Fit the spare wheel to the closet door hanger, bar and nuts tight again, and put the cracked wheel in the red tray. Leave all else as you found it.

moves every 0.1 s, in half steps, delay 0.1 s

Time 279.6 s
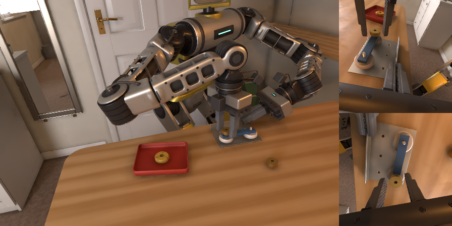C530 R532595378499600499563500422039e464562370 L548598396412545485483500599002e628575469

R502500500
hold
hold
hold
R500500500500500500496
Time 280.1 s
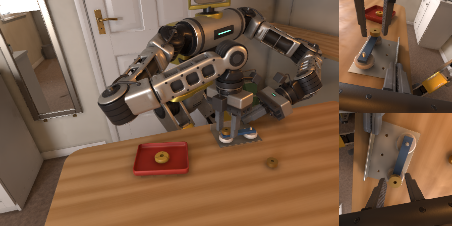C530 R532594377499600499563500423039e464562370 L548598396412545485483500599002e628575469

hold
R500500500500500500496
hold
R500500500500500500496
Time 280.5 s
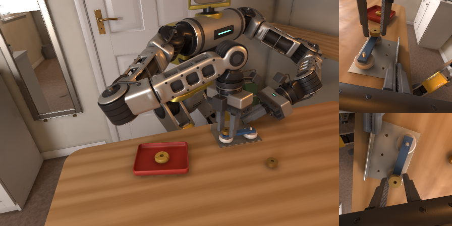C530 R532594377499600499563500423031e464562370 L548598396412545485483500599002e628575469

hold
R500500500500500500496
hold
R500500500500500500496
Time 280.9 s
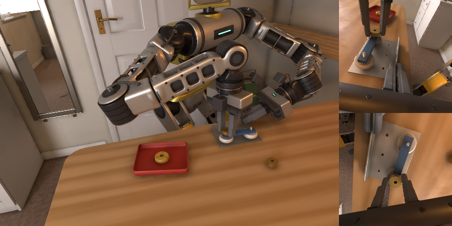C530 R532595378499600499563500423025e464562370 L548598396412545485483500599002e628575469

hold
R500500500500500500496
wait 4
R500500500500518500500
R500500500500550500500
R500500500500570500500
R500500500500576500500
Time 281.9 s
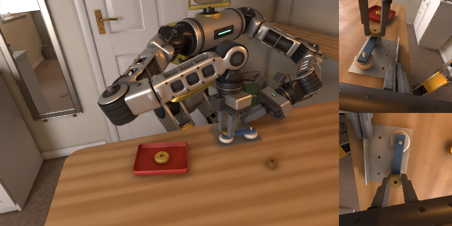C530 R532595378499600499542500409025e464562370 L548598396412545485483500599002e628575469

R500500500500578500500
R500500500500578500500
R498500500500578500500
R498500500500578500500
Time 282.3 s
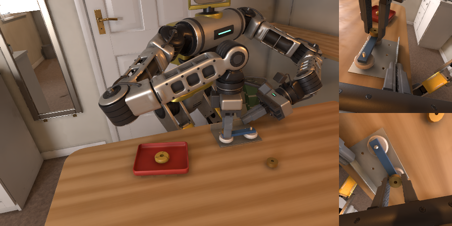C530 R532595378499600500484500401025e465562370 L548598396412545485483500599002e628575469

R500500500500578500500
R500500500500578500500
R500500500500578500500
R500500500500578500500
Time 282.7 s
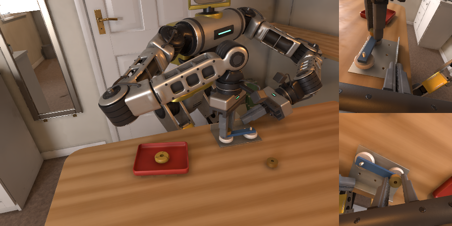C530 R532595378499600501431500428025e464563370 L548598396412545485483500599002e628575469

R500500500500578500500
R500500500500578500500
R500500500498578500500
R500500500498576500500
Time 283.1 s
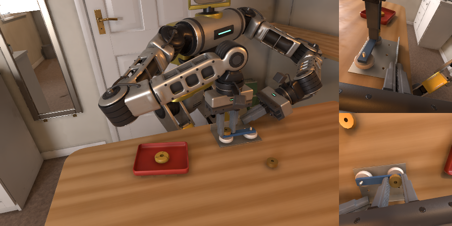C530 R532595378500600501402500479025e464563370 L548598396412545485483500599002e628575469

R500500500500576500500
R500500500500578500500
R500500500500578500500
R500500500500578500500
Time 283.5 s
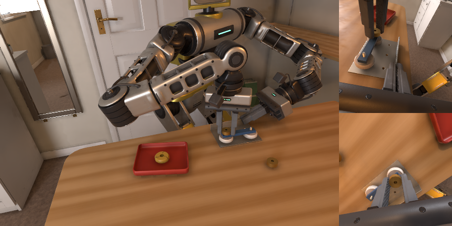C530 R532595378500600501407500538025e464563370 L548598396412545485483500599002e628575469

R500500500500578500500
R500500500500560500500
R500500500500528500500
hold
